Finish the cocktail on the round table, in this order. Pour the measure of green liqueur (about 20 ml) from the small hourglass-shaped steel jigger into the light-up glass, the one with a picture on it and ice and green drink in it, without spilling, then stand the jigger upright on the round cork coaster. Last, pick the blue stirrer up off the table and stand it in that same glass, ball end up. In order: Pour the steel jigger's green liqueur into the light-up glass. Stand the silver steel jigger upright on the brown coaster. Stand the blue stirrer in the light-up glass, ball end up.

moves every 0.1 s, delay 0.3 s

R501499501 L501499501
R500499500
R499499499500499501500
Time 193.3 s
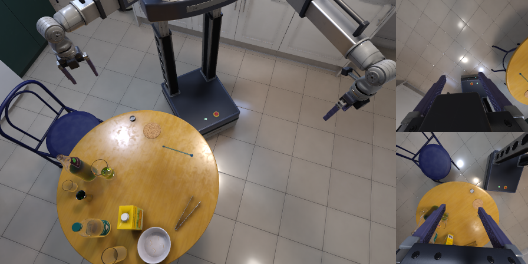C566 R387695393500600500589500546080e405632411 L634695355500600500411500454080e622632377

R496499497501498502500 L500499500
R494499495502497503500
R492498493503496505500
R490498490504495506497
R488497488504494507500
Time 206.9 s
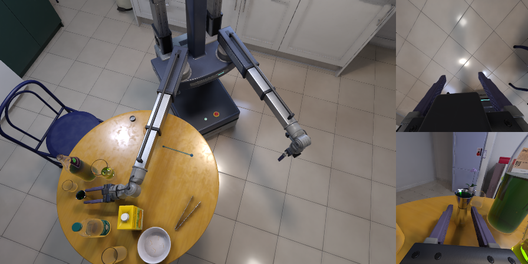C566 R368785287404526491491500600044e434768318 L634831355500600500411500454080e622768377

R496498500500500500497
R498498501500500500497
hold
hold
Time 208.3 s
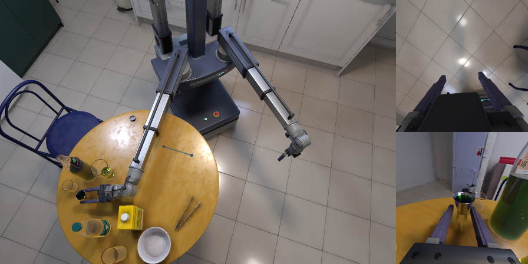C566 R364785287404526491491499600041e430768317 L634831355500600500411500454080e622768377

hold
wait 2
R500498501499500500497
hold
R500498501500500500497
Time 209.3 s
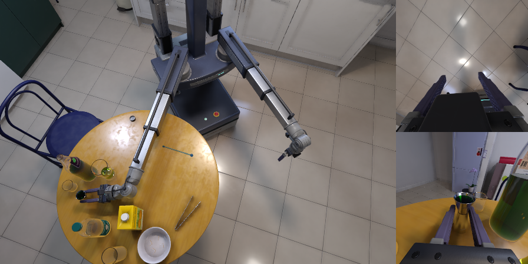C566 R364785287404526491491500600032e430768317 L634831355500600500411500454080e622768377

hold
R500498501500500500497
hold
hold
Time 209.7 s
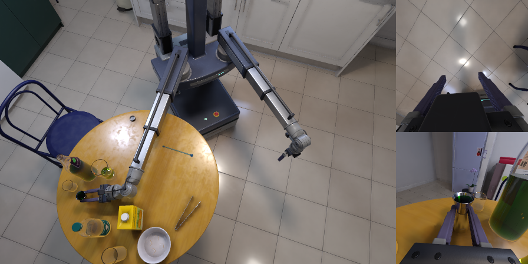C566 R364785287404526491491500600027e430768317 L634831355500600500411500454080e622768377

hold
hold
hold
R500498500500500500495
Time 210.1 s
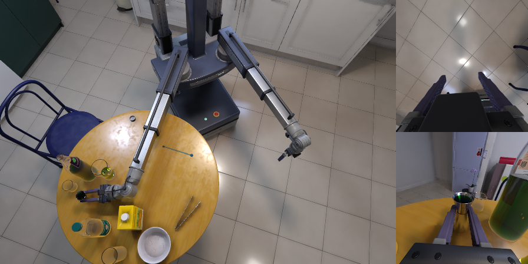C566 R364785287404526491491500600027e430768317 L634831355500600500411500454080e622768377

hold
hold
hold
hold
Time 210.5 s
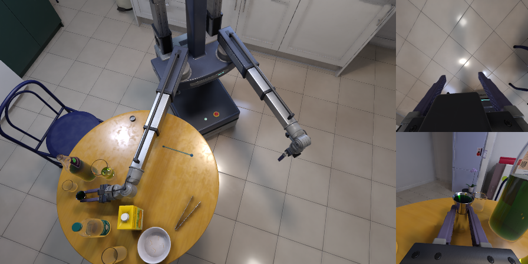C566 R364785287404526491491500600027e430768317 L634831355500600500411500454080e622768377

hold
hold
hold
hold
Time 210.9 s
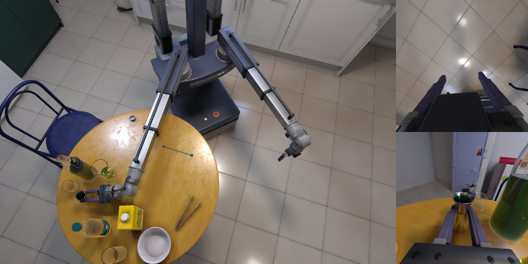C566 R364785287404526491491500600027e430768317 L634831355500600500411500454080e622768377

hold
R501496501 L500496500
R501490501e500492501 L500491500e500492500
R501483501e500484500 L500483500e500484500
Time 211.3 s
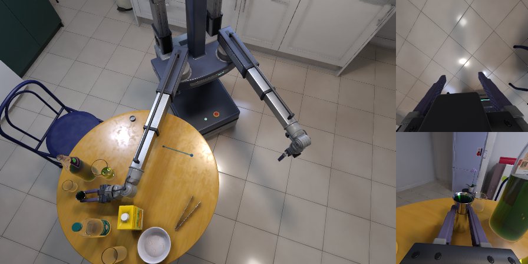C566 R364785287404526491491500600027e430768317 L634831355500600500411500454080e622768377

R500475501e500479500 L501476501e500479500
R500470501e501476500 L501470501e500476500
R500467501e501476500 L501467501e500476500
R500469501e501476500 L500469501e500476500
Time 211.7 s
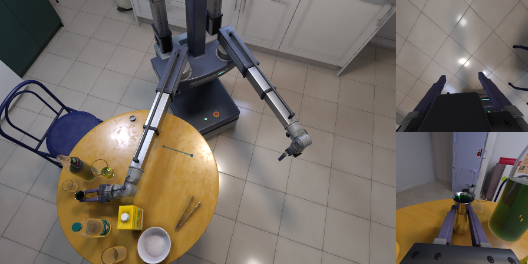C566 R364782287404526491491500600027e430765317 L634828354500600500411500454080e622765377

R501471501e501476500 L500469501e500476500
R501471501e501476500 L500468501e500476500
R501471501e500476500 L500468500e500476500
R500471501e500476500 L500468500e500476500
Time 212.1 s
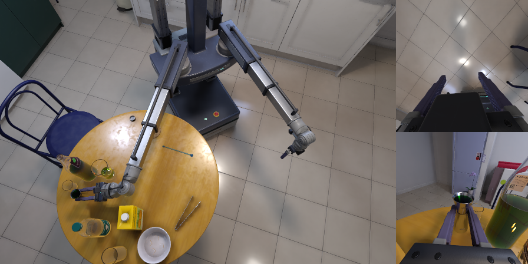C566 R364771287403524491491500600027e430755317 L634818355500600500411500454080e622755377

R500472501e500476500 L500469500e500476500
R500472501e500476500 L500468501e500476500
R500472501e500476500 L500469501e500476500
R500475501e500476500 L501472501e500476500
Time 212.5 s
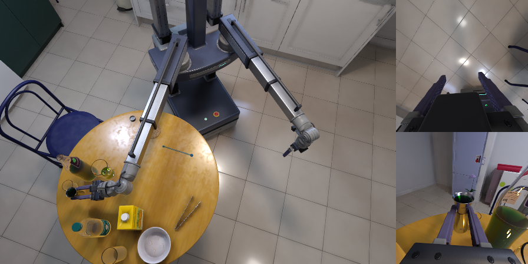C566 R364761287403524491491500600027e431745317 L634808354500600500411500454080e622745377

R500481501e499479500 L501478501e500479500
hold
R501496501 L500496501
hold
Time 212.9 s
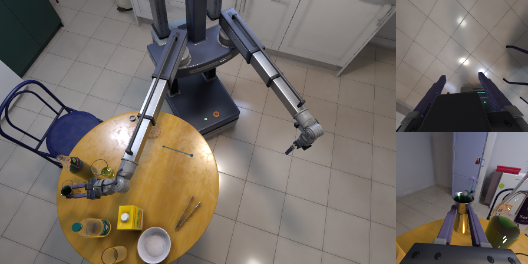C566 R364751287404525491491500600027e430735317 L634798354500600500411500454080e622735377

hold
hold
hold
hold
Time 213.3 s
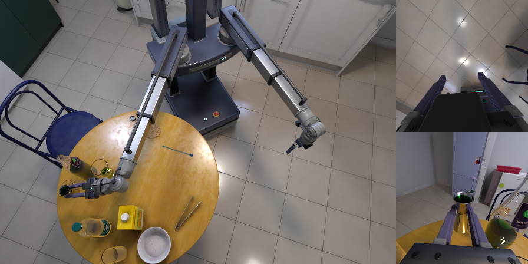C566 R364749287404526491491500600027e430732317 L634795355500600500411500454080e622732377

hold
R501498501
R502498501
R503498502
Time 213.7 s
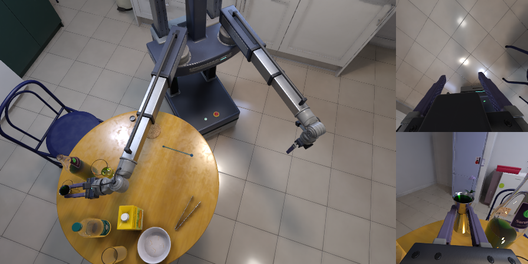C566 R364749287404526491491500600027e430732317 L634795355500600500411500454080e622732377

R504498503
R505498503
R507498504
R508498504
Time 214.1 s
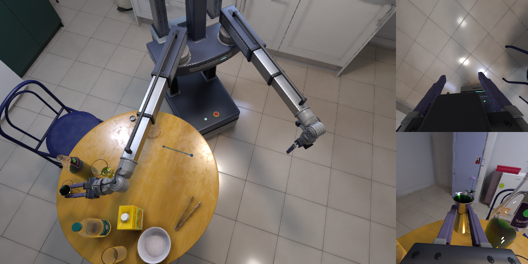C566 R364749287404526491491500600027e431732317 L634795355500600500411500454080e622732377

R509498505500501500500
R510498506
R511498507
R512498508
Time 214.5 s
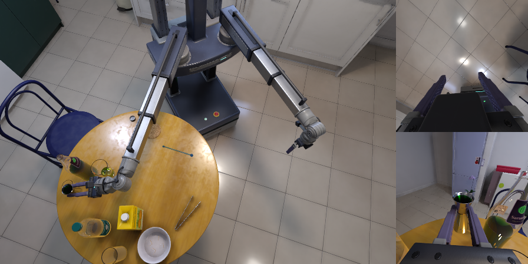C566 R367749288404526491491500600027e433732318 L634795355500600500411500454080e622732377

R512498508500501500500
R513499508
R513498508
R514498508
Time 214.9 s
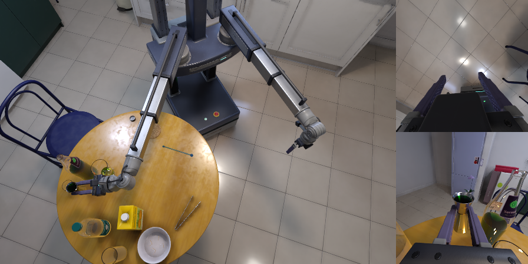C566 R371749291404526492491500600027e437732320 L634795355500600500411500454080e622732377

R513498509499501500500
R513499509
R512498508
R512498507
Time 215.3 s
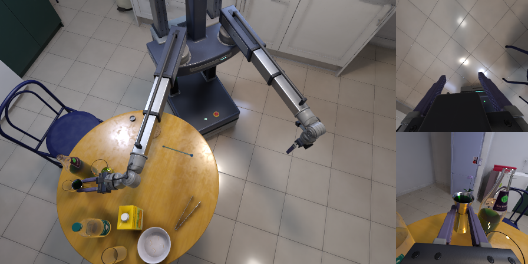C566 R376749294404526493492499600027e441732323 L634795355500600500411500454080e622732377

R511498507500501500500
R509498507
R508498506
R508498506
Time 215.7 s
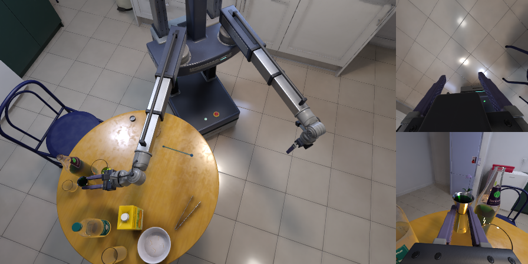C566 R381749297404526493493500600027e446732326 L634795355500600500411500454080e622732377

R507498505
R505498504
R504498503
R503498503
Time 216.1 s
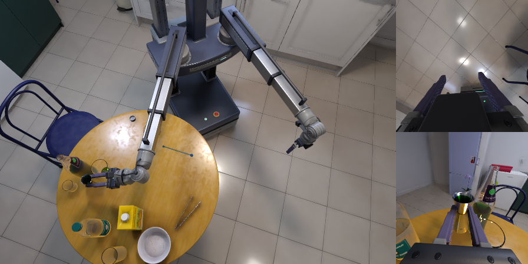C566 R384749299404526494494500600027e448732327 L634795355500600500411500454080e622732377

R503498502
hold
R501499501
hold
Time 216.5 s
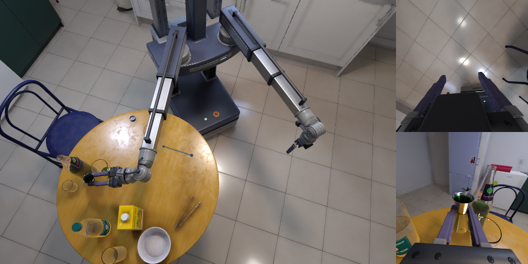C566 R386749300404526494494500600027e450732329 L634795355500600500411500454080e622732377

hold
hold
hold
R500498501
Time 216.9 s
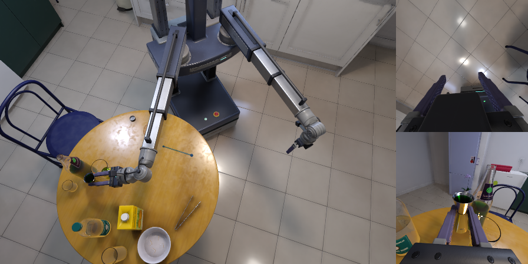C566 R386749300404526494494500600027e450732329 L634795355500600500411500454080e622732377

hold
hold
R500498502499501500500
R500498502498501500500
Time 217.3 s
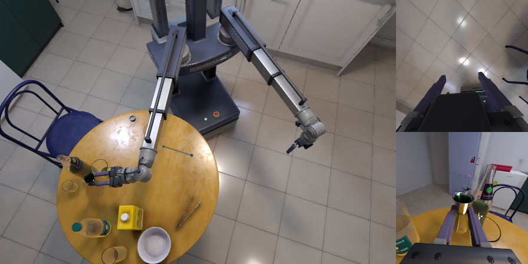C566 R386749300404526494494500600027e450732329 L634795355500600500411500454080e622732377

R500498503497501500500
R499498503495501500500
R499498503494501500500
R499498503494502500500
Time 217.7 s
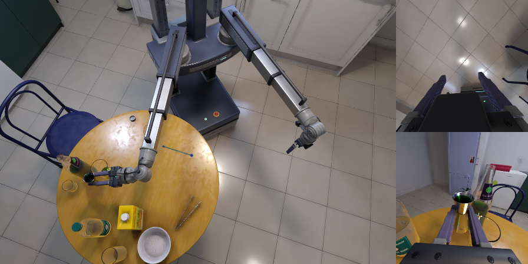C566 R386749300404526495495501600027e450732329 L634795355500600500411500454080e622732377

R500499504494502500500
R501499504494502500500
R501499505493501500500
R501498505493501500500
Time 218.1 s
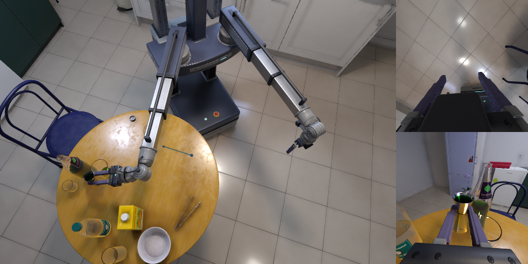C566 R386749301403526494496508600027e450732330 L634795355500600500411500454080e622732377

R500498505494502500500
R500498504494502500500
R499499503494502500500
R499499503494502500500
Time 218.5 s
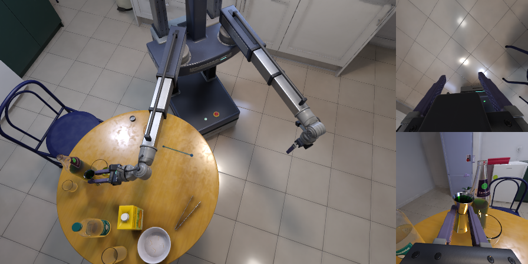C566 R386749303404526494499517598027e450732331 L634795355500600500411500454080e622732377

R500499503494502500500
R501499503493501500500
R501499503493501500500
R501499502494502499500
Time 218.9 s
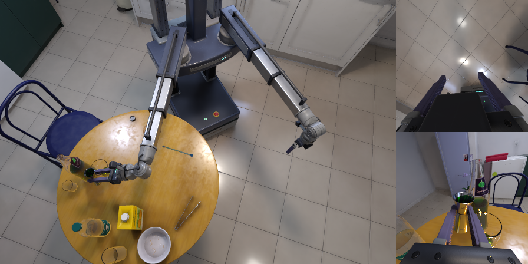C566 R385749304404526495501525597027e450732332 L634795355500600500411500454080e622732377

R500500502494502499500
R501500502494502499500
R500500502493502499500
R501500501494502499500
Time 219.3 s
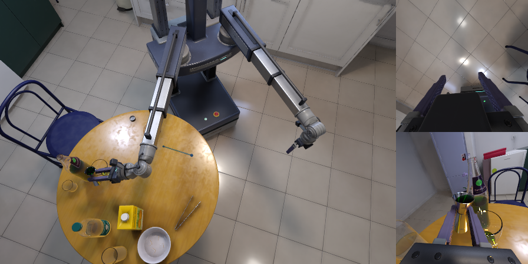C566 R386749305404526495504534594027e450732333 L634795355500600500411500454080e622732377

R500501500494502499500
R501501500494501499500
R500500500493501499500
R500500500493502499500
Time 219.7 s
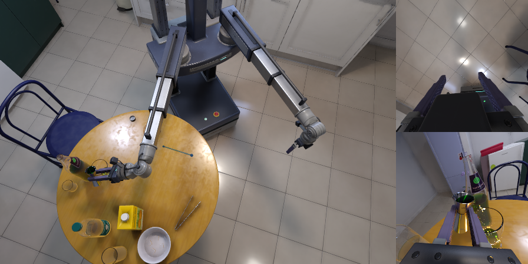C566 R386750305404527495507542591027e450732333 L634795355500600500411500454080e622732377

R500500500494502499500
R501501500494502499500
R501501500494502499500
R500501500494502499500
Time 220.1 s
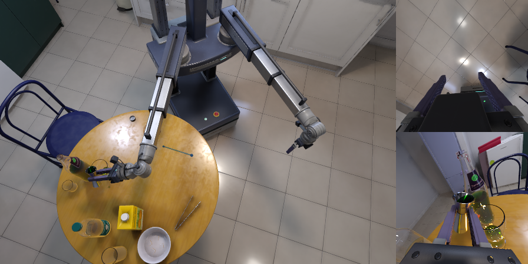C566 R386750304404528494510550586027e449732333 L634795355500600500411500454080e622732377

R500501500494502499500
R500501500493502499500
R500500500493502499500
R500500500494502499500
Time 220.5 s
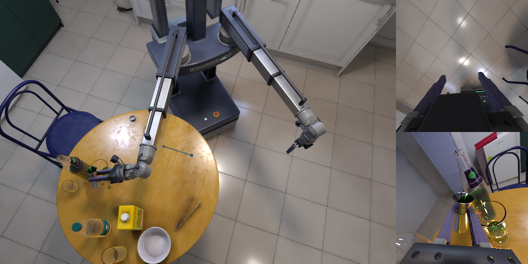C566 R386751304405530495513556582027e449732332 L634795355500600500411500454080e622732377

R500501501494502499500
R500501501494502499500
R500500501494502499500
R500499500494502499500
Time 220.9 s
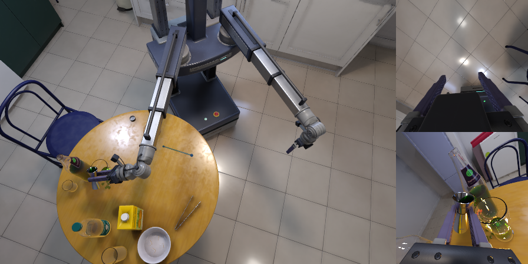C566 R386752304405531495516563576027e449732332 L634795355500600500411500454080e622732377

R500499500494502499500
R500499500494502499500
R499499500494502500500
R499498501493502500500
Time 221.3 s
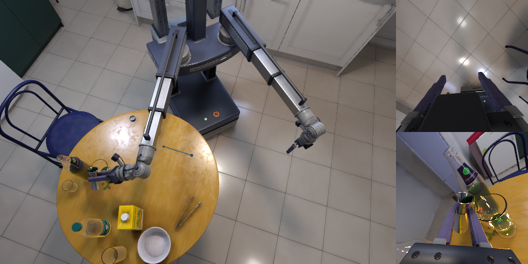C566 R386753304405532495519569570027e449732332 L634795355500600500411500454080e622732377

R499498501493502500500
R500498501494502500500
R500499500494502500500
R500499500494502500500
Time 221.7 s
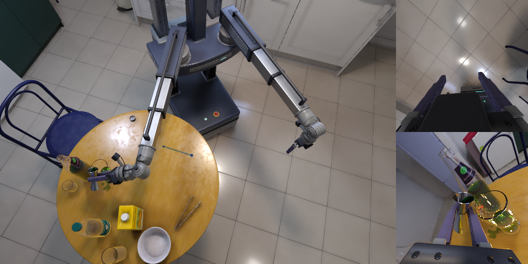C566 R385753303406532495522574563027e448732332 L634795355500600500411500454080e622732377

R499499500494502500500
R499498501494502500500
R499498501493503500500
R500498501493503500500
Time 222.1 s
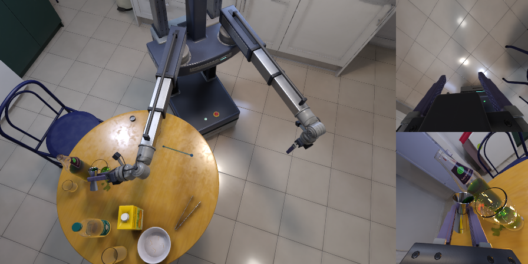C566 R385753303406532494524579556027e448732332 L634795355500600500411500454080e622732377

R500499501492503500500
R500499501492502500500
R499499501491503500500
R498499501491503500500
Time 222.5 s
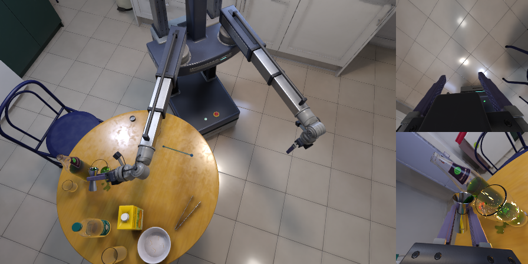C566 R385753303405532495526584548027e448732331 L634795355500600500411500454080e622732377

R498499501490503500500
R499498502490503500500
R499498502489504500500
R499498502488504500500
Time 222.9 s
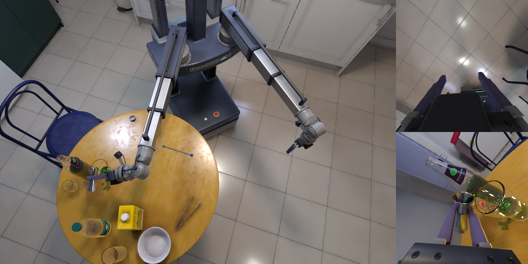C566 R384753303406532495528589536027e448732331 L634795355500600500411500454080e622732377

R499498503488504500500
R499498503488504500500
R499497503488504500500
R499497502488504500500
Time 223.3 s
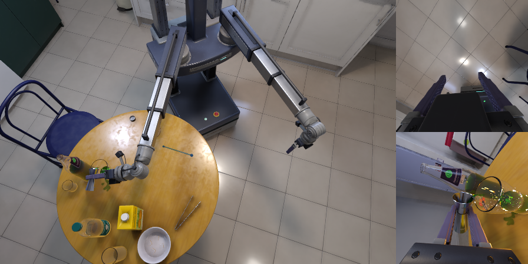C566 R384753304405532495530593521027e447732332 L634795355500600500411500454080e622732377

R499496503488504501500
R499496503488504501500
R499496503488504501500
R499496503489503501500
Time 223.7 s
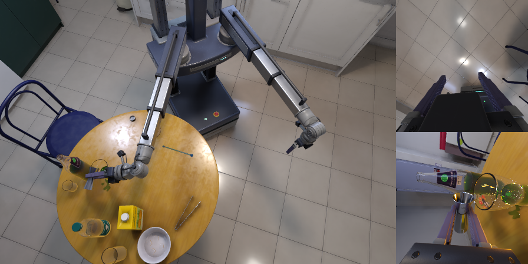C566 R383752304405532495531595504027e447732333 L634795355500600500411500454080e622732377

R499497503490503501500
R500497503492503500500
R500497503493502500500
R501497502495502501500
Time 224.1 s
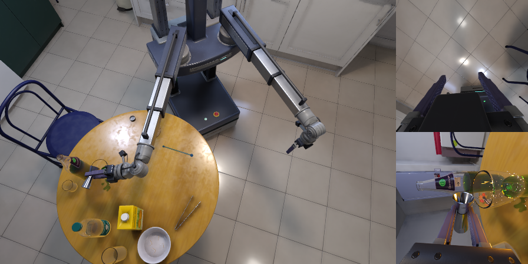C566 R383751305405530495530594487027e447732333 L634795355500600500411500454080e622732377

R500497502496501501500
R500498502497501500500
R500498502
hold
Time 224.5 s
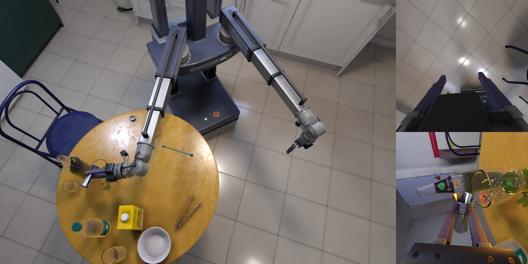C566 R382751306404529495530593477027e447732334 L634795355500600500411500454080e622732377

hold
hold
hold
hold
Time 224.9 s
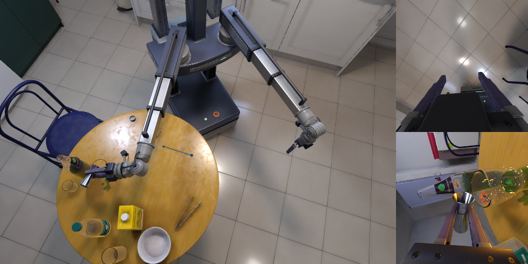C566 R382751306404529495529592474027e447732334 L634795355500600500411500454080e622732377

hold
hold
hold
hold
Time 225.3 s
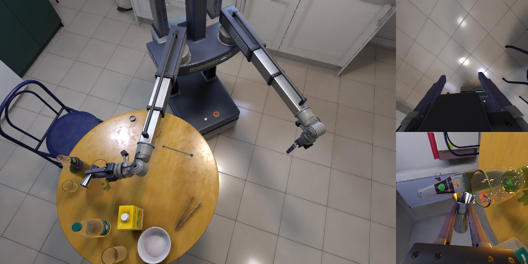C566 R382751306404529495529592474027e447732334 L634795355500600500411500454080e622732377

hold
hold
hold
hold
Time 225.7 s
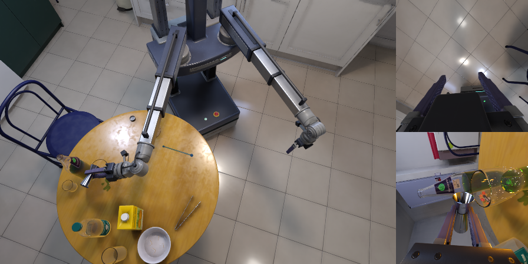C566 R382751306404529495529592474027e447732334 L634795355500600500411500454080e622732377

hold
hold
hold
hold
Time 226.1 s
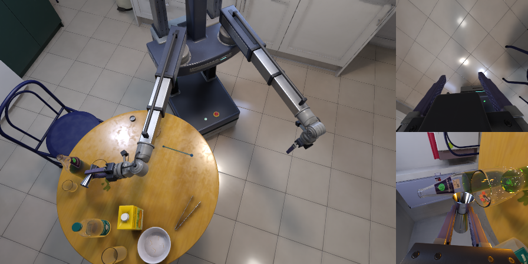C566 R382751306404529495529592474027e447732334 L634795355500600500411500454080e622732377

hold
hold
hold
hold
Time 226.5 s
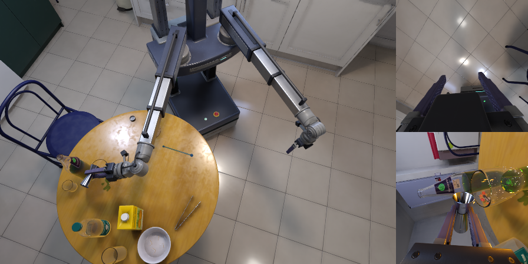C566 R382751306404529495529592474027e447732334 L634795355500600500411500454080e622732377

hold
R500498501501500500500
R500497501503499501500
R500497500504499501500
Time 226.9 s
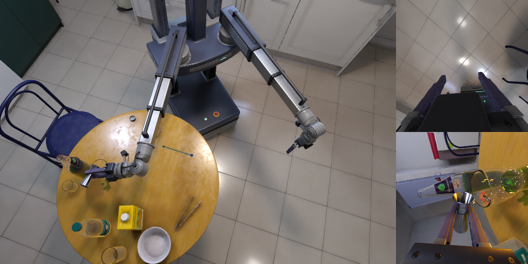C566 R382751306404529495529592474027e447732334 L634795355500600500411500454080e622732377

R500497500505498501500
R501496501506498501500
R501496501508498502500
R501496501509498502500
